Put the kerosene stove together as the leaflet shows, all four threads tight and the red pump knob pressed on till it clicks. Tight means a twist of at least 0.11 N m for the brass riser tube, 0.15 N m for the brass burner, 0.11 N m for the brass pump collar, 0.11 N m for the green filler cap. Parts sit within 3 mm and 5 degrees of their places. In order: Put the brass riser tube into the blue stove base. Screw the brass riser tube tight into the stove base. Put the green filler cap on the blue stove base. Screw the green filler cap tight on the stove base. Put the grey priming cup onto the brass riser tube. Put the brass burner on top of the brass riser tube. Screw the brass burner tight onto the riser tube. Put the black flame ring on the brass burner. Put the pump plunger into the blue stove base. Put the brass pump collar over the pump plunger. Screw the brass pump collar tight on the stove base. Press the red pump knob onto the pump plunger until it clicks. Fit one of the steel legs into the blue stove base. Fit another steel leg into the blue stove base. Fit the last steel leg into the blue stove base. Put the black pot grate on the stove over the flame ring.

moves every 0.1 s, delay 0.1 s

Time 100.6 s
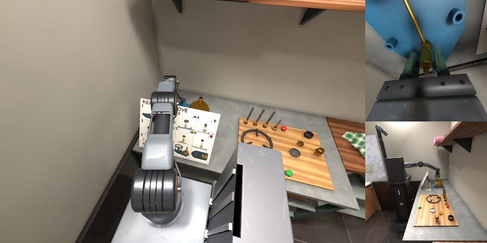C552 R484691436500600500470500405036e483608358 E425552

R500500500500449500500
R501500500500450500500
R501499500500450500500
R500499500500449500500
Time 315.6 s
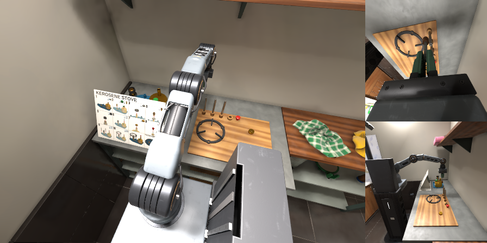C552 R530642428500600500525500597007e505580348 E425552

B568500500
B564500500
B560500499
B556500499
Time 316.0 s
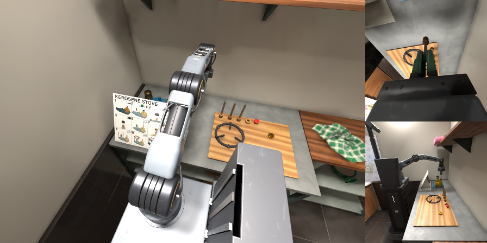C552 R530642428500600500525500597007e505580348 E425552

B549500499
B542500500
B534500500
B526500500
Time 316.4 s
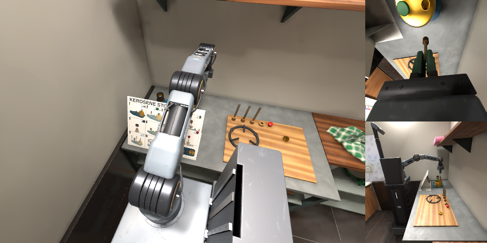C552 R530642428500600500525500597007e505580348 E425552

B517500500
B508500500
hold
hold
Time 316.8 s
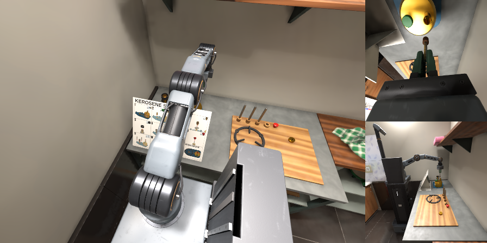C552 R530642428500600500525500597007e505580348 E425552

hold
hold
R496501502
R492502505
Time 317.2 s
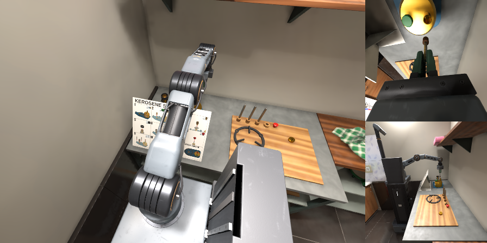C552 R529642428500600500525500597007e504580348 E425552

R487503508
R486503509500499500500
R487503508
R489502506
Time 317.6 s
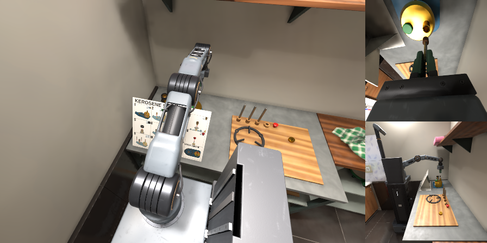C552 R523643432500600500524500597007e502584350 E425552

R492501505
R496501504
R498501502
hold
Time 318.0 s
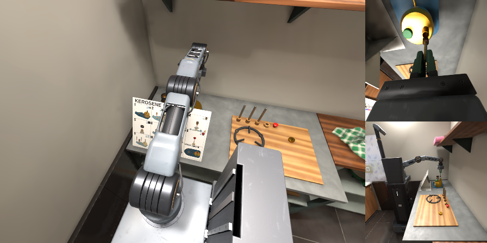C552 R521644433500600500525500597007e501586351 E425552

hold
hold
R500501500
R500502500
R500503500
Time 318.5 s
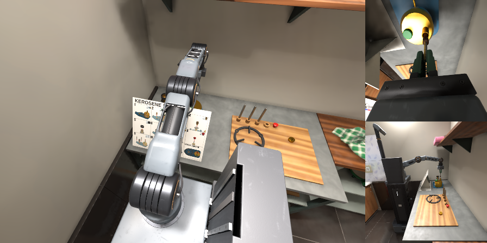C552 R521644433500600500524500597007e501586352 E425552

R500504500
R500504499
R499503499
R499502500
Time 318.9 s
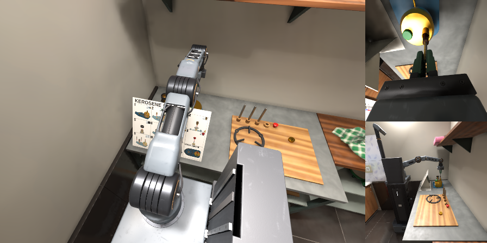C552 R521646433500600500525500597007e501586351 E425552

R499503500
hold
hold
R500500501
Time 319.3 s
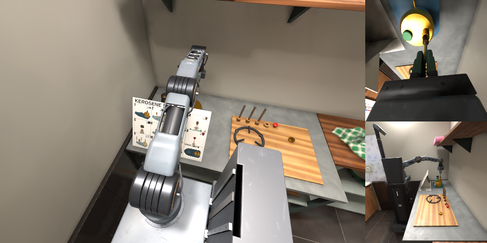C552 R521647433500600500524500597007e501586352 E425552

hold
R499500500
hold
hold
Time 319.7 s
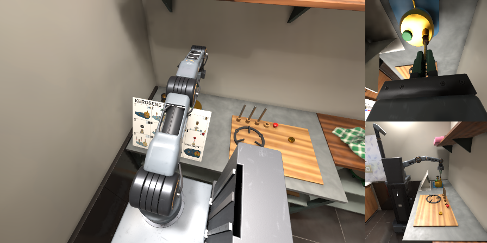C552 R521647434500600500524500597007e501587352 E425552

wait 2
R500501499
R500502499
R500502499
R500503499
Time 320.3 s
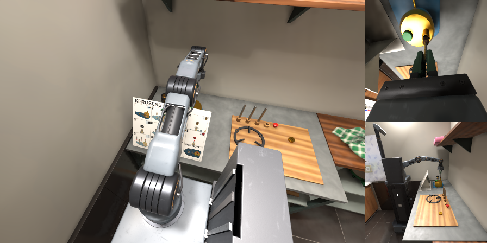C552 R521647433500600500524500597007e501586352 E425552

R500503499
R500503500
R500503500
R500504499
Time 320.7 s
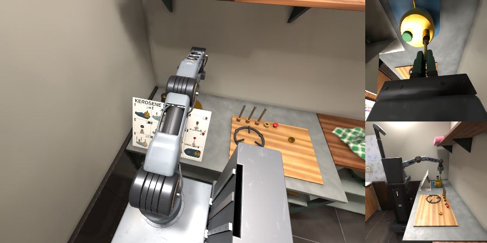C552 R521649433500600500524500597007e501587352 E425552

R500503499
R500503499
R501504500
hold
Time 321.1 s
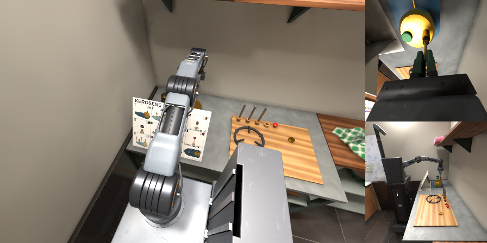C552 R521649433500600500525500597007e501586352 E425552

hold
hold
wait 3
R500501499
R500503499
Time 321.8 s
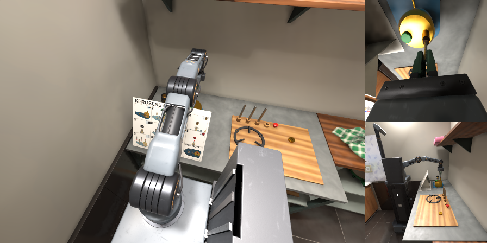C552 R521650433500600500525500597007e501587352 E425552

R500505499
R501506499
R501507499
R500507499
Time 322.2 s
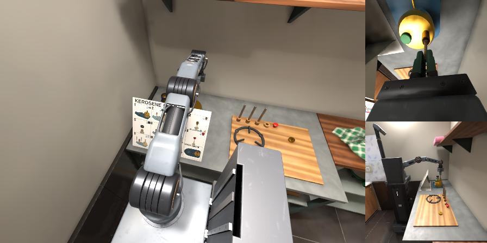C552 R521653433500600500525500597007e501588352 E425552

R500508500
R500508500
R500506500
R500505500
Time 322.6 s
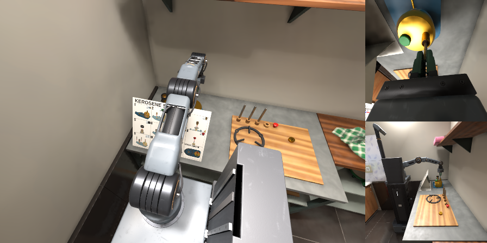C552 R521656433500600500525500597007e501589352 E425552

R500506499
R500507499
R500507499
R501506499
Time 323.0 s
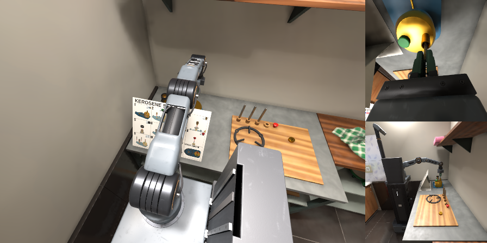C552 R521659433500600500525500597007e501590353 E425552

R500505499
R500504500
R500504500
hold
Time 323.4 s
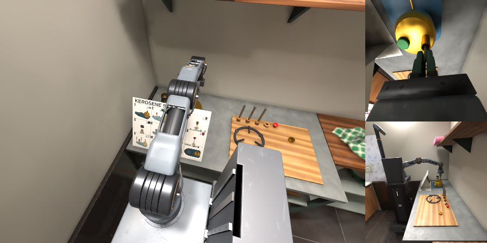C552 R521661433500600500525500597007e501591353 E425552

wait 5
R500500500
hold
R500501499
R500502499
R500502500
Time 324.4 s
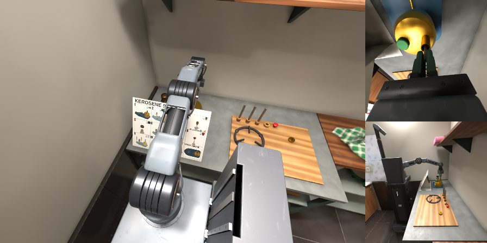C552 R521661433500600500524500597007e501591353 E425552

hold
R500503500
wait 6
R499502500500500500540
R499502500500500500540
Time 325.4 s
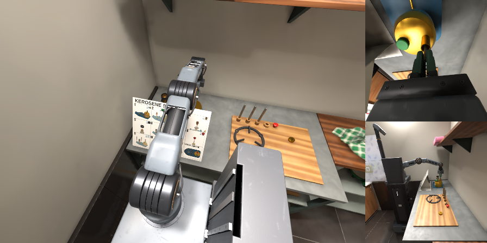C552 R521661433500600500525500597007e501592353 E425552

R499501500500500500540
R499500500500500500540
R499500500500500500540
R500499500500500500537
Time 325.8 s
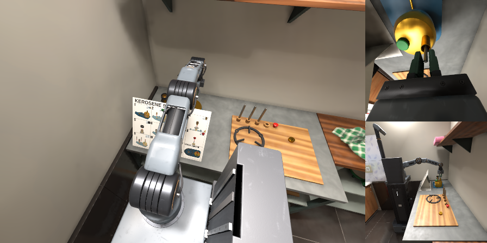C552 R521661433500600500525500597024e501591353 E425552

hold
hold
hold
hold
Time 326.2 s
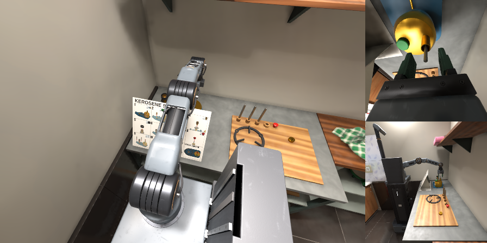C552 R521661433500600500525500597052e501592353 E425552

hold
R500495500
R499489500
R500484499
R501483498
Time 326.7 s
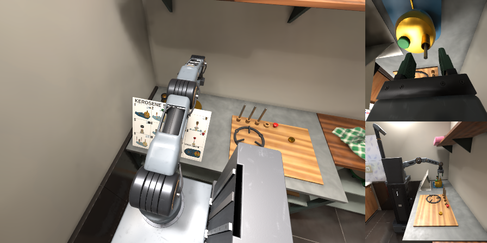C552 R521657433500600500525500597052e501589352 E425552

R502483498
R502483497
R502486496
R503487495
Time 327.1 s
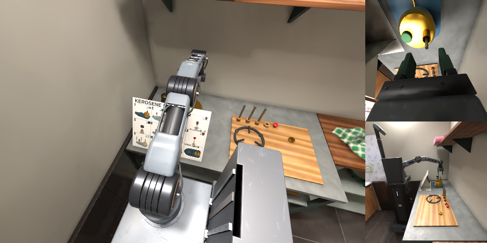C552 R521650432500600500525500597052e501585351 E425552

R503490496
R503493497
R501497498
hold
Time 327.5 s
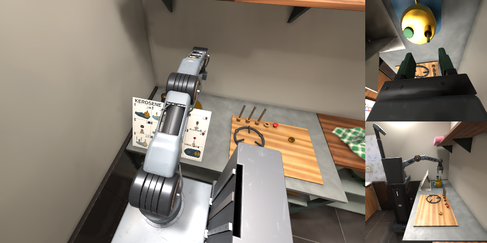C552 R523647431500600500524500597052e502582350 E425552

hold
hold
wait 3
B498500500
B491500500
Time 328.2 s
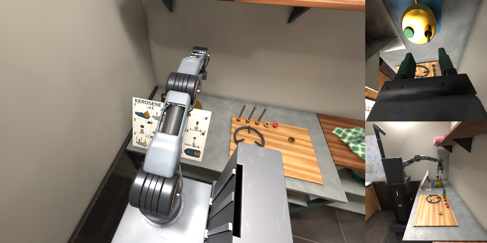C552 R523647431500600500525500597052e502582350 E425552

B480500500
B470500500
B461500500
B452500500
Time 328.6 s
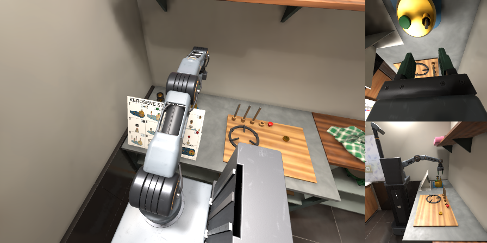C552 R523647430500600500525500597052e502582350 E425552

B445500500
B440500500
B436500500
B433500500
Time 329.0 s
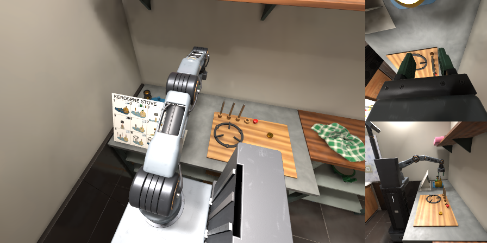C552 R523647431500600500525500597052e502582350 E425552

B432500500
B434500500
B437500501
B442500501
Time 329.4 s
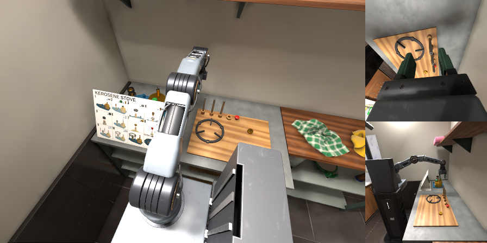C552 R522647431500600500525500597052e501582350 E425552

R499500500 B447500500
B454500500
B463500500
B473500500
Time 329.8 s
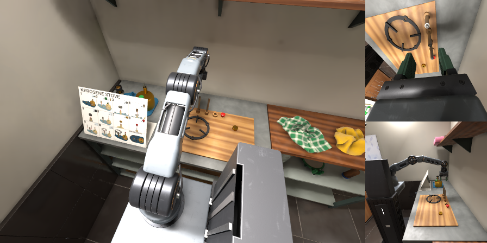C552 R522647431500600500525500597052e501582350 E425552

B483500500
B493500500
hold
hold
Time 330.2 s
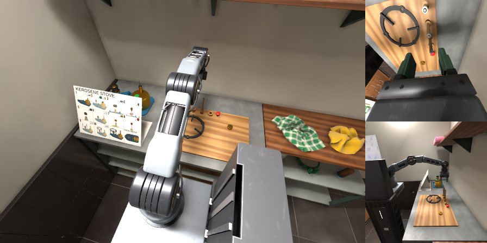C552 R522647430500600500524500597052e502582350 E425552

R512503493500498500500 B500500500
R525507486500496500500
R531509482500493500500
R533510481500491500500
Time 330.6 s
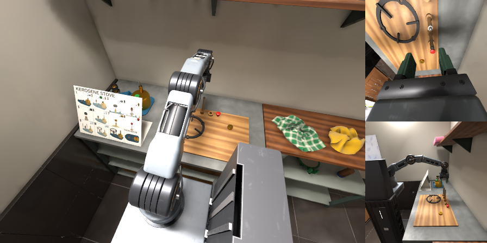C552 R531649426500600500519500598052e505579347 E425552

R535509481500491500500
R538510481500491500500
R538513480500491500500
R536517480500491500500
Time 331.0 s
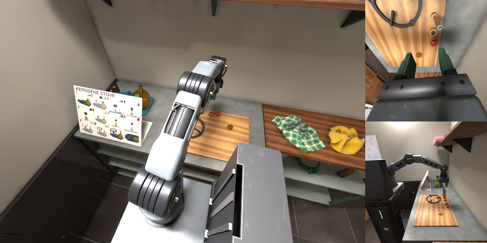C552 R547654417500600500505500600052e513578344 E425552

R534519481500492500500
R532521483500492499500
R530525482500491499500
R528530481500491500500
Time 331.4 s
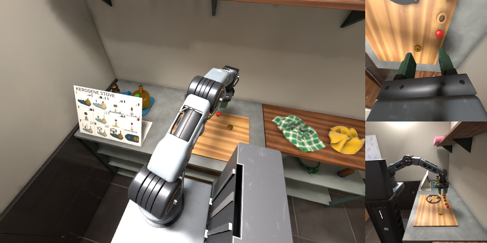C552 R561664409500600500491500600052e521582342 E425552

R527532481500492500500
R526533482500492500500
R522531484500492499500
R518530487500493499500
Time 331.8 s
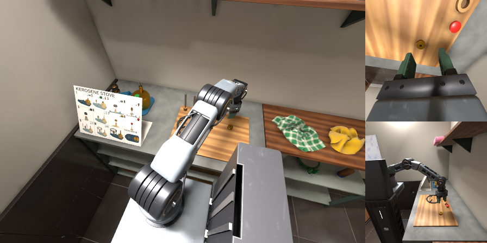C552 R572678401500600500479500598052e528590340 E425552

R514528490500495500500
R510526493500497500500
R507523496500498500500
R506520498
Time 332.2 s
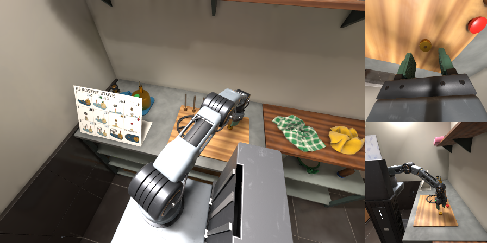C552 R577690398500600500473500596052e532599340 E425552

R503512499
hold
hold
hold
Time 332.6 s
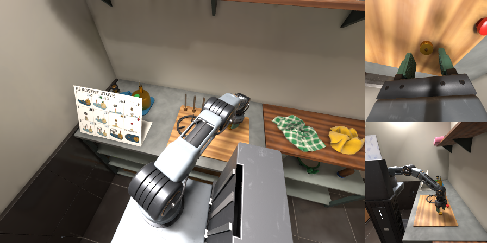C552 R578693397500600500473500596052e532602340 E425552

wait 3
R500503500
R500506501
R500510501
R499512501
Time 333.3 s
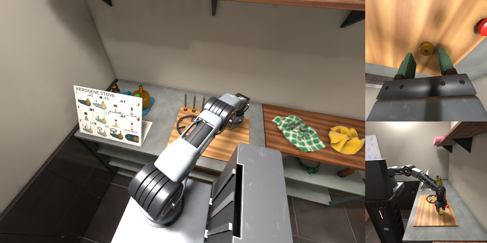C552 R578695398500600500473500596052e532604340 E425552

R499512501
R499513501
R499511501
R499509501
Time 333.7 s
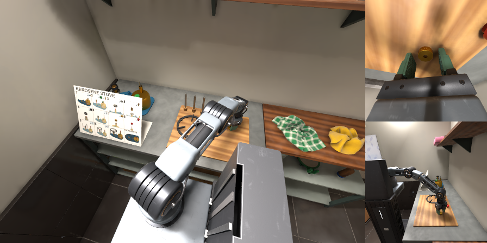C552 R578700398500600500473500596052e532609341 E425552

R500506501
R500505500
hold
hold
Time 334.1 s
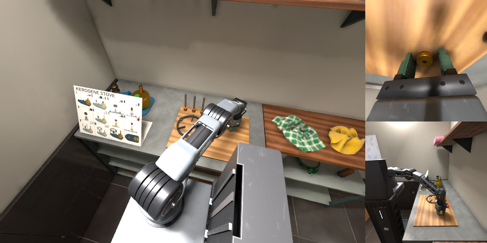C552 R578703398500600500473500596052e532611341 E425552

hold
R500500500500500500496
hold
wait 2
R500499500500500500496
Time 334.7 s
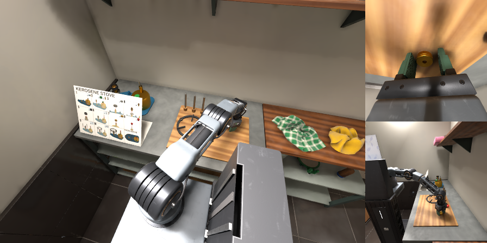C552 R578703398500600500473500596048e532611341 E425552

hold
R500500500500500500496
hold
R500500500500500500496
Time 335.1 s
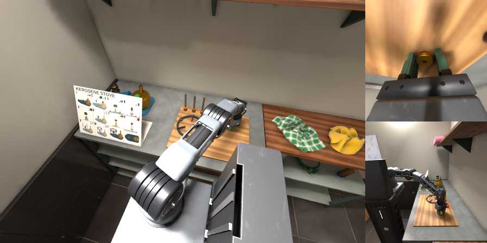C552 R578703398500600500473500596040e532611341 E425552

hold
R500500500500500500496
hold
R500500500500500500496
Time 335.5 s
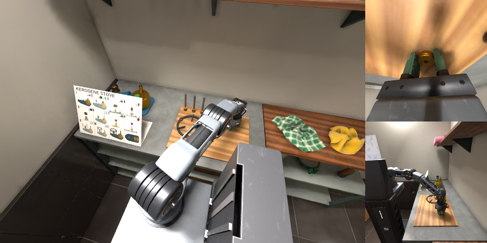C552 R578703398500600500473500596034e532611341 E425552

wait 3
R499486502
R498471503500499500500
R496463503500497500500
R493461503500495500500
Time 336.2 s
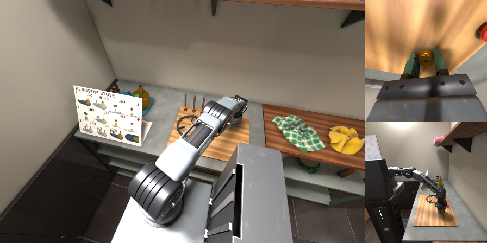C552 R577695399500600500472500596034e531602341 E425552

R490459506500493500500
R487458508500492500500
R485457509500491500500
R483458510500491500500
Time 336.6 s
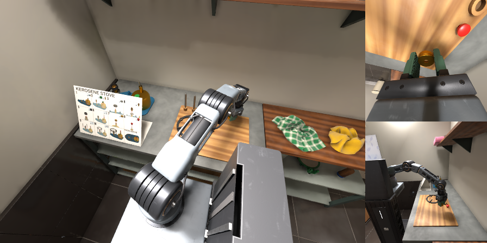C552 R573676402500600501462500592034e527588340 E425552

R478462513500489500500
R473467516499488501500
R470472518499487501500
R467475519500485500500
